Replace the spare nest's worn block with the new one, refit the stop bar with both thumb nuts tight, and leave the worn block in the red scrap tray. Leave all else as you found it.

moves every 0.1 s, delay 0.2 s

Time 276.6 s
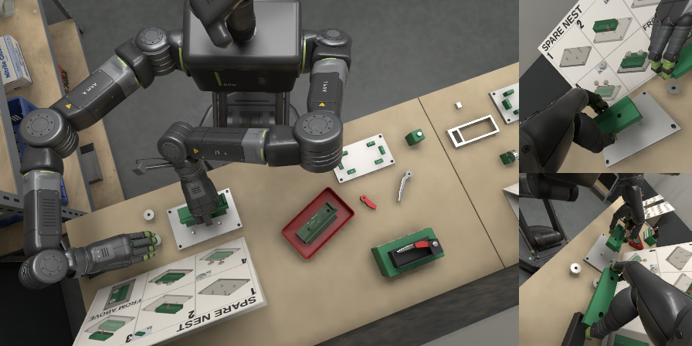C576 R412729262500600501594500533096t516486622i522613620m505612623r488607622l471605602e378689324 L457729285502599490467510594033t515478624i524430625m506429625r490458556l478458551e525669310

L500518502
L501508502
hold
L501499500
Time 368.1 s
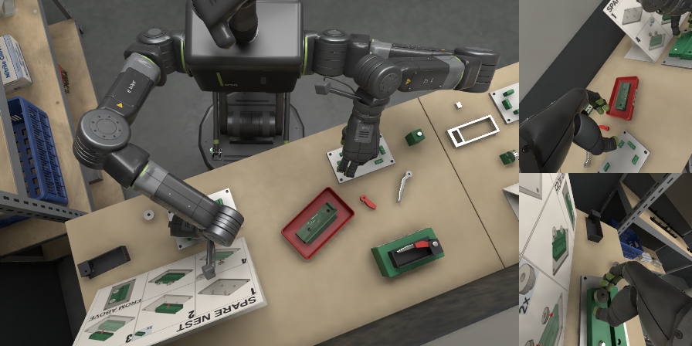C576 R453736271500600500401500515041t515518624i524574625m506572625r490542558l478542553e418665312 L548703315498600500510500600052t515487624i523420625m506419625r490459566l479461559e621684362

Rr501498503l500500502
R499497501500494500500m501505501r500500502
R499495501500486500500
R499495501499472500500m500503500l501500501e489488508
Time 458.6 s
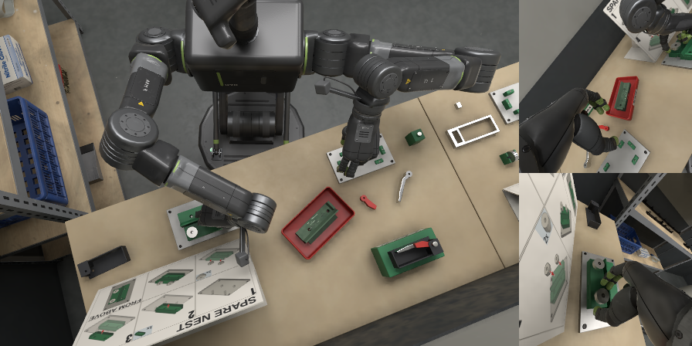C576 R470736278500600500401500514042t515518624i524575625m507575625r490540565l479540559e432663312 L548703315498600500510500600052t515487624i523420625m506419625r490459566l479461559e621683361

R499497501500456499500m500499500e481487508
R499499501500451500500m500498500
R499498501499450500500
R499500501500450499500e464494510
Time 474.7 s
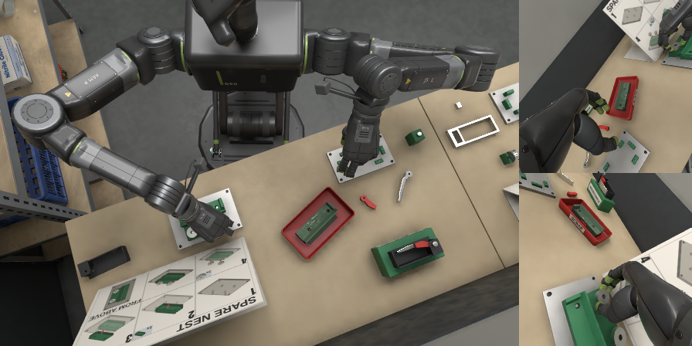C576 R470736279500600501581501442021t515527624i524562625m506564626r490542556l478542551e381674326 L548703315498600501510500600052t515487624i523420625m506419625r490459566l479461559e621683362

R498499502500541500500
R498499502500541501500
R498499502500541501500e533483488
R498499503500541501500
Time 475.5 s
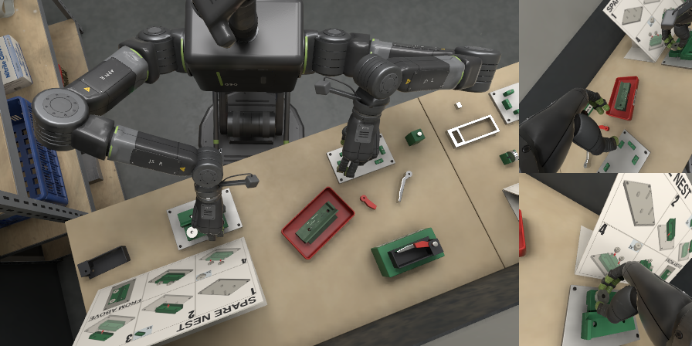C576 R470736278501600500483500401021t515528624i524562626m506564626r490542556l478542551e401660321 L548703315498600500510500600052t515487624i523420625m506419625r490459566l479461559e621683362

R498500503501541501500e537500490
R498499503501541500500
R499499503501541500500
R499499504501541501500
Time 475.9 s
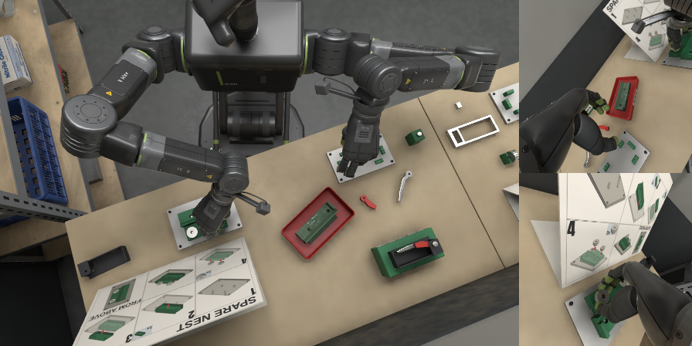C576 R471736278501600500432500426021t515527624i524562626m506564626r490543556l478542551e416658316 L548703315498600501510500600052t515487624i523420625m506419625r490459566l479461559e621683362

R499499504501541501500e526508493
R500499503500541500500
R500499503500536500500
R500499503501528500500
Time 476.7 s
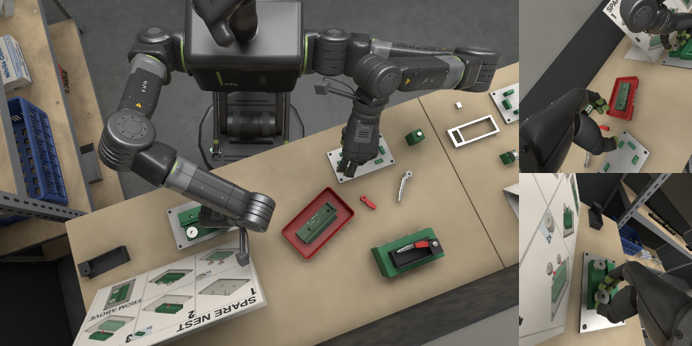C576 R470736277500600500401500514021t516527624i524562625m506563626r490543556l478542551e431664311 L548703315498600500510500600052t515487624i523420625m506419625r490459566l479461559e621683362

Rt499512497i499495498m500492497
Rt500503499i500498499m500498499
Rt500499500i500501500m500501500
Rt500499500i500501500m500501500
Rt499498500i499502500m500502500
Rt500498500i499502500m500502500
Rt500494500i499508500m500507500r500499502l500499501
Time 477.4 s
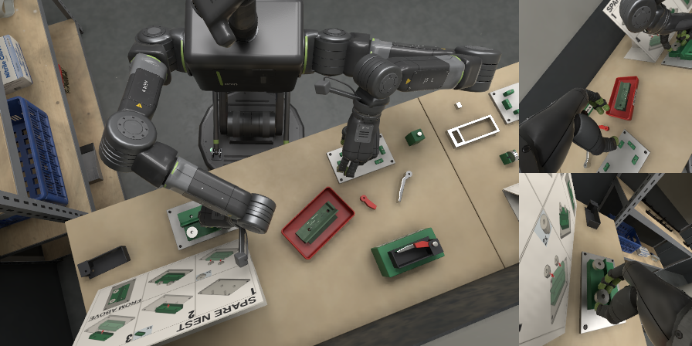C576 R470736277500600499401500516025t516525624i525564625m506565626r490543556l478542551e432665311 L548703315498600500510500600052t515487624i523420625m506419625r490459566l479461559e621683362

Rt500493500i499512499m500509499r500498503l500499503
Rt500496500r500497504l500499503
Ri500504500r500499506l501499505
R499499501500498500500i500499500m500503500
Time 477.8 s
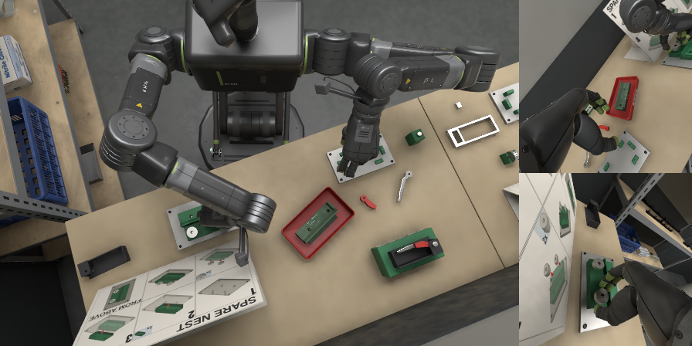C576 R470736278500600500401500516037t515520624i524572625m506571626r490542558l478541552e432665311 L548703315498600500510500600052t515487624i523420625m506419625r490459566l479461559e621683362

R499497501500492500500r500500504l500500503
R499495501500482500500i500499500l500500502e495491505
R498495501500468500500r500500502l500500502
R498497501500457500500m500499500l500499502
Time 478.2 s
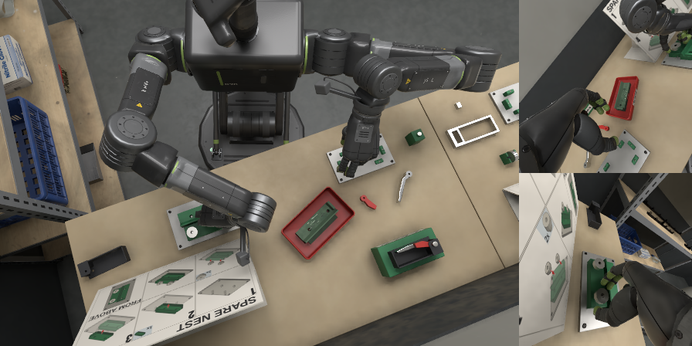C576 R470736278500600500401500512042t515518624i523575625m506576625r490541564l479540557e431664311 L548703315498600500510500600052t515487624i523420625m506419625r490459566l479461559e621683362

R499498501500451499500r500500501e474488509
R499499501500449499500
R499499501500450500500
R499499501500450500500e461498511
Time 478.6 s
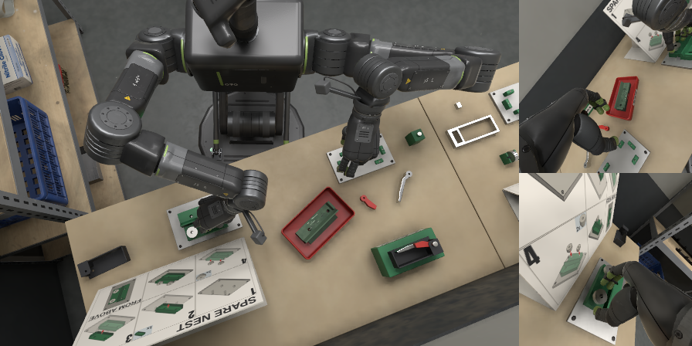C576 R470735278500600500409500458042t515518624i523575625m506575625r490540566l478539560e424659315 L548703315498600500510500600052t515487624i523420625m506419625r490459566l479461559e621683362

R500499501500450500500
R499499501500450499500e454506514
R499499501500450499500
R499499501500449499500
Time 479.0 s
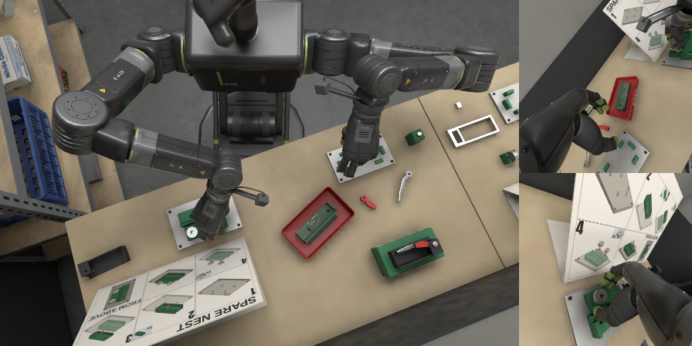C576 R470735279500600501458501409042t515518624i523575625m506575625r490540566l478539560e408658319 L548703315498600501510500600052t515487624i523420625m506419625r490459566l479461559e621683362

R499500501500450499500e458518515
R499500501500453499500
R499499500500457499500
R499500500500459499500
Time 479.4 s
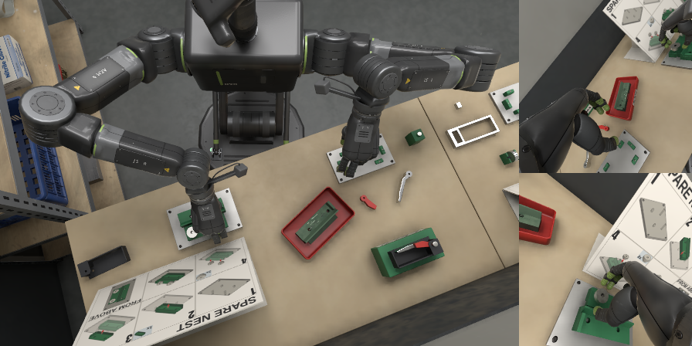C576 R470735279499600501536501407042t515518624i523575625m506575625r490540566l478539560e387666326 L548703315498600500510500600052t515487624i523420625m506419625r490459566l479461559e621683362

R499499500500461499500
R498499500500461499500
R499499500500461499500
R499500500500459499500
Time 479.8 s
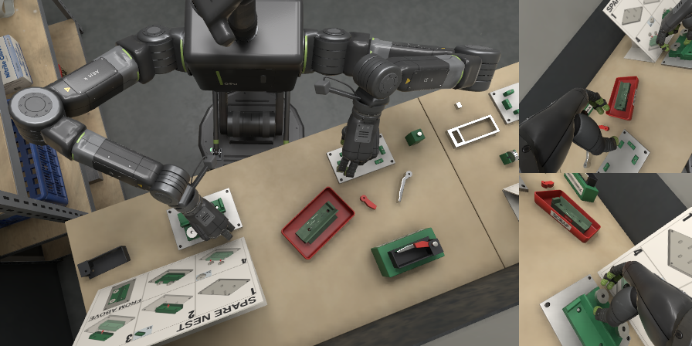C576 R469735279499600501576501435042t515518624i523575625m506575625r490540566l478539560e382672327 L548703315498600500510500600052t515487624i523420625m506419625r490459566l479461559e621683362

R500499501500455500500
R500499501500451500500
R500499501500449500500e528519476
R500500501500449500500
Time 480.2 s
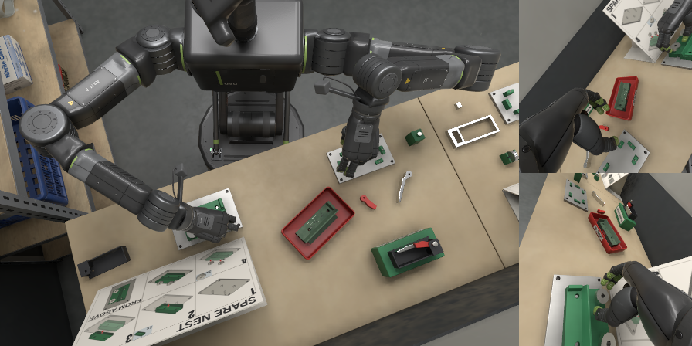C576 R469735279499600501600501496042t515519624i523575625m506575625r490540566l478539560e384687320 L548703315498600500510500600052t515487624i523420625m506419625r490459566l479461559e621683362

R500499500500449500500e540508476
R499499500500449500500
R499499501499449500500e546501481
R499500501499458500500
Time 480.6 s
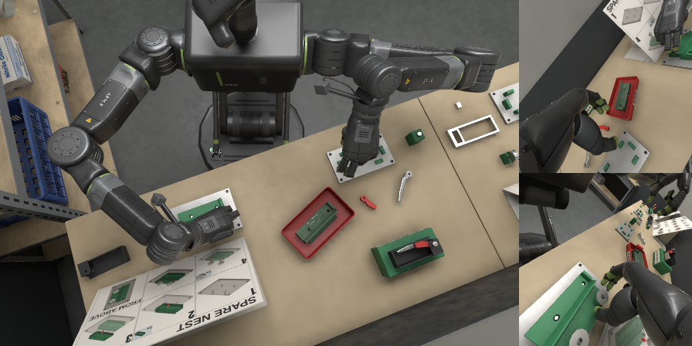C576 R469735278500600501584500555042t515519624i523575625m506575625r490540566l478539560e395691313 L548703315498600500510500600052t515487624i523420625m506419625r490459566l479461559e621683362

R499502501500470501500
R498504501500483501500
hold
hold
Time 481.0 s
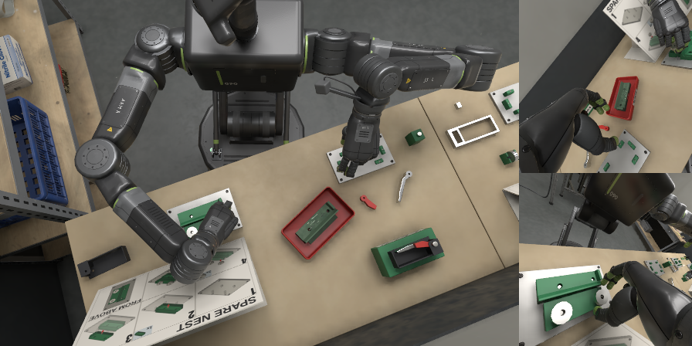C576 R469735278501600501539499592042t515519624i523575625m506575625r490540566l478539560e409692307 L548703315498600500510500600052t515487624i523420625m506419625r490459566l479461559e621683362

hold
hold
Rt500504500i500497500m500497500
Rt500505500i500496500m500496500
Rm500496500
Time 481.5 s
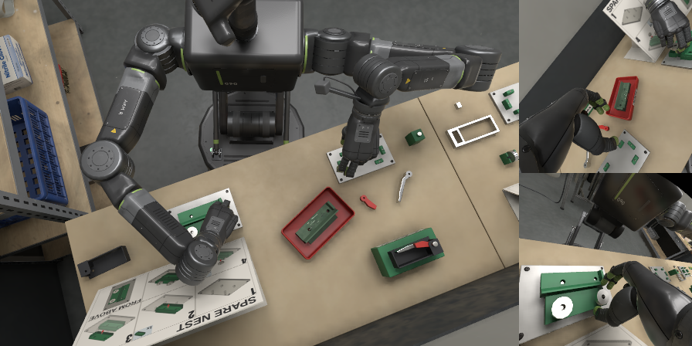C576 R469735278500600501533499594041t515519624i523575625m506575625r490540566l478539560e411693306 L548703315498600500510500600052t515487624i523420625m506419625r490459566l479461559e621683362

Rt500504500i500496500m500496500
Rt500504500i500496500m500496500
Rm500496500
Rt500504500i500496500m500496500
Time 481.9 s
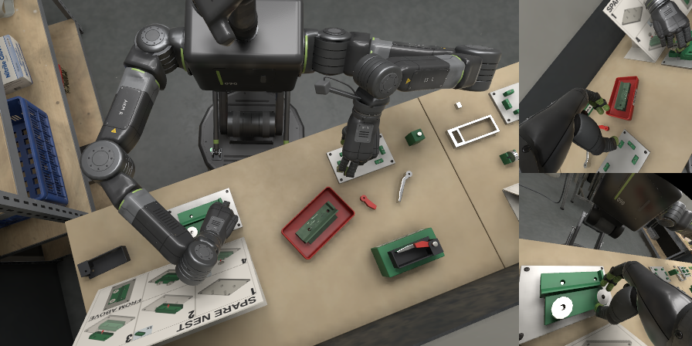C576 R469735278500600501533499594030t515525624i523571625m506569625r490540566l478539560e411693306 L548703315498600500510500600052t515487624i523420625m506419625r490459566l479461559e621683362

Rt500499500i500496500m500496500
Ri500496500m500496500
Ri500496500m500501500
Ri500496500
Ri500496500
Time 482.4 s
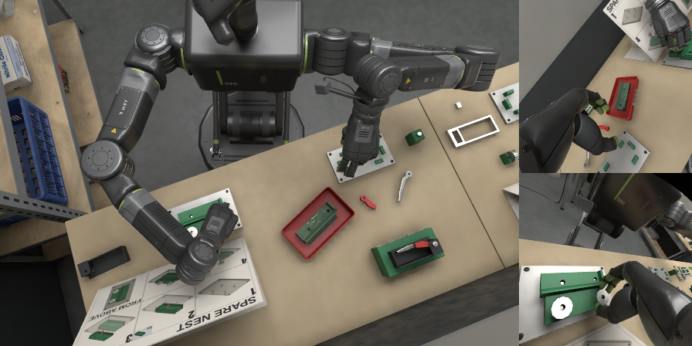C576 R469735278500600501533499594027t515524624i524567625m506565625r490540566l478539560e411692306 L548703315498600500510500600052t515487624i523420625m506419625r490459566l479461559e621683362

Ri500498500
Rt500506499i500498499m500497499r500500499l501500499
Rt501513497i499495498m500494498r500500497l501501498
Rt501515496i499494498m500493498l501500497
R500499501500505500500t501510498i499495499m500495499r500500497l501500497
R500499501500513500500t501510498m500494498r500500497
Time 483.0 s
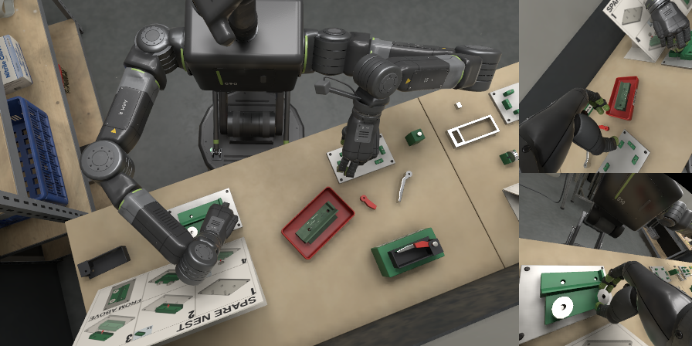C576 R469736277500600500533500594023t515527624i524564625m506566625r490540564l479539558e411693306 L548703315498600500510500600052t515487624i523420625m506419625r490459566l479461559e621683362

R499499502500524500500i499494499r500500497l500500498e479498506
R499499501500533500500t500512497r500500497l500500498
R499499501500538500500r500500497l500500498
R499499501499541500500t501514496i499494498m500493498l500501498e464497516
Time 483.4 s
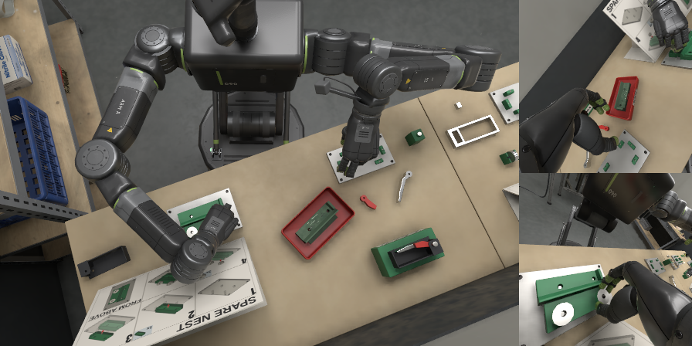C576 R469736278500600500549500587022t516527624i524564625m506565625r490540561l479539555e407693308 L548703315498600500510500600052t515487624i523420625m506419625r490459566l479461559e621683362

R499499501499541500500t502515496i499493498r500501498l500501498
R499499501500541499500t502516496e468491519
R499499500500541499500m500492497r499501498l500501499
R499499501500540500500r499501499l500501499
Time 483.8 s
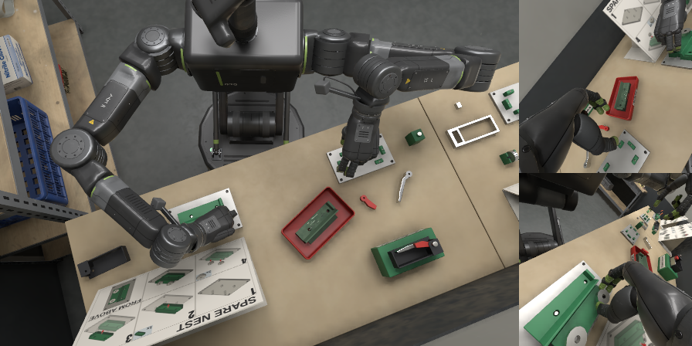C576 R469736278499600500587501548022t515528624i524563625m506565625r490540558l479540553e393691314 L548703315498600500510500600052t515487624i523420625m506419625r490459566l479461559e621683362

R499499501500540500500t502515496
R499499501500540500500r500501499l500501499e485477517
R499499501499540500500
R499499501499539500500
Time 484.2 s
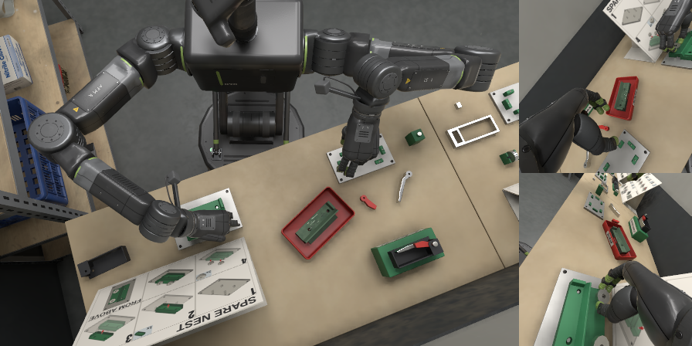C576 R469736279500600501600501494022t515528624i524563625m506566625r490542557l478541551e383687321 L548703315498600500510500600052t515487624i523420625m506419625r490459566l479461559e621683362

R499499501500539500500
R499499501500538500500
R498499501500539501500
R498499501500540501500
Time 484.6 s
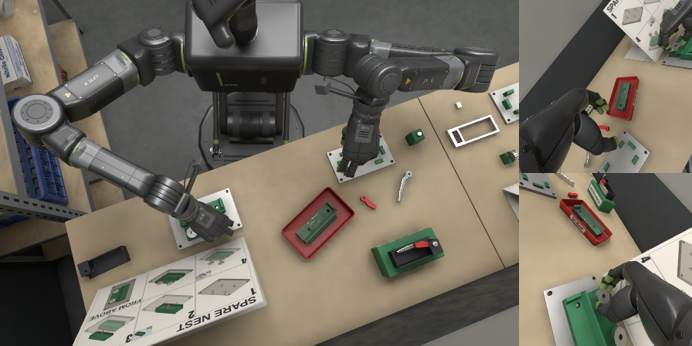C576 R469736279500600501578500437021t515528624i524564625m506566625r490542556l478542551e382672327 L548703315498600500510500600052t515487624i523420625m506419625r490459566l479461559e621684361

R498499501500541501500e524479493
R498499501500541501500
R498499501500541501500
R499499501500541501500e537485486
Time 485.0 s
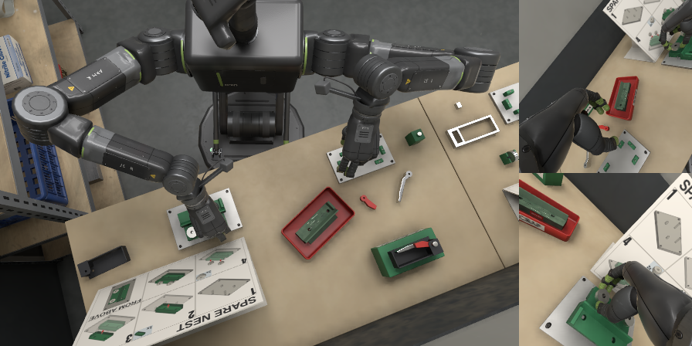C576 R470736279501600501533501406021t515529624i524564625m507566625r490542556l478542551e390664325 L548703315498600500510500600052t515487624i523420625m506419625r490459566l479461559e621683362

R498499501500542501500t503514496i498491497m499491496r500501500
R498499502500542501500
R499499502500541501500e540493489
R499499502501540501500
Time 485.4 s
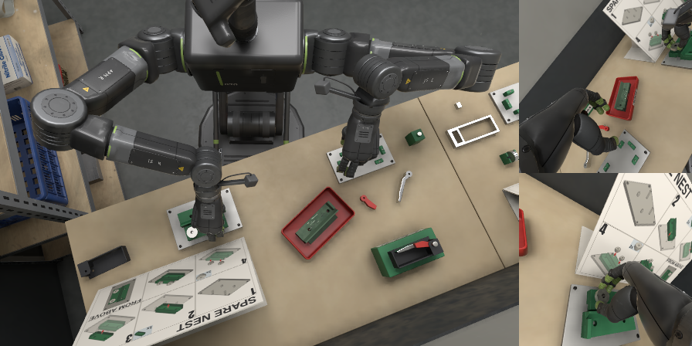C576 R470736279501600500484501401021t516529624i524564625m506566625r490542556l478542551e401660321 L548702315498600500510500600052t515487624i523420625m506419625r490459566l479461559e621683362

R499498502501540501500
R499498502501541501500t500514496m500493498
R499499502500541501500e532503492
R499499502500540501500
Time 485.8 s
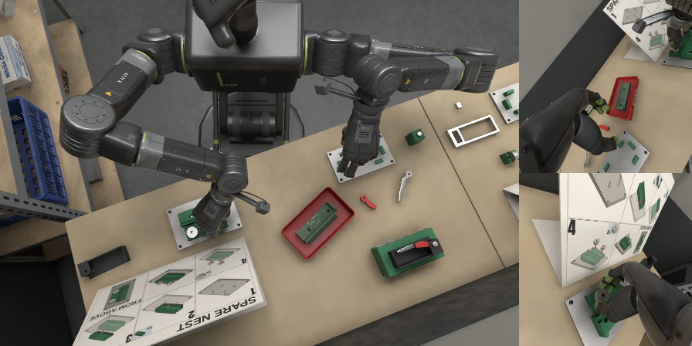C576 R471736278501600500433501426021t517529624i524564625m506565624r490543556l478542551e415659316 L548703315498600500510500600052t515487624i523420625m506419625r490459566l479461559e621683361

R498498502500540500500
R498499502500540500500
R498499502500536500500t498514496e517509494
R498499502500528500500
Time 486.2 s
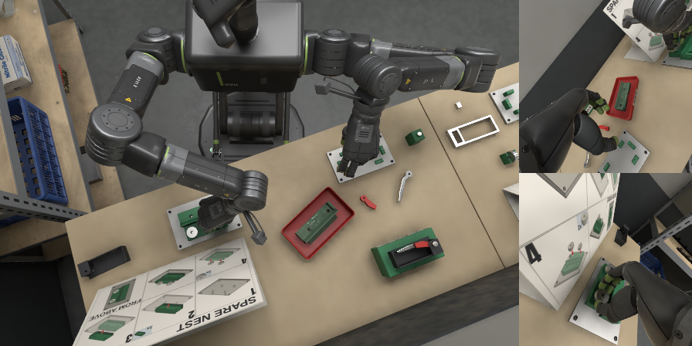C576 R471736278501600500402501481021t517528624i524564625m505564625r490543556l478542551e428663312 L548703315498600500510500600052t515487624i523420625m506419625r490459566l479461559e621683362

R498499503501519500500
hold
hold
hold
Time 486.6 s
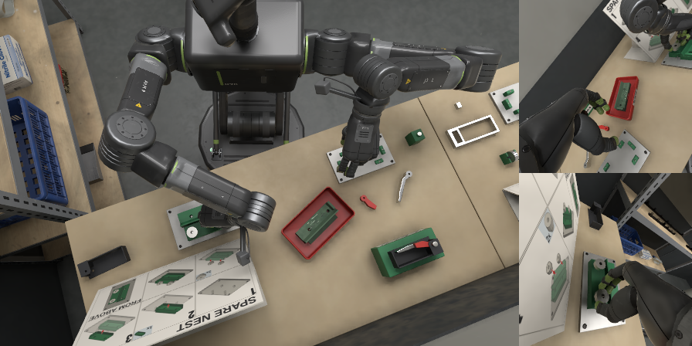C576 R470736277500600500401500515021t517528624i524564625m505564625r490543556l478542551e431664311 L548703315498600501510500600052t515487624i523420625m506419625r490459566l479461559e621683362

Rt499511497i499494498m500496498
Rt500504499i499498499m500499499
Rt500499500i500501500m500501500
Ri500501500
Rt499499500i500501500m500502500
Rt499499500i500502500m500503500
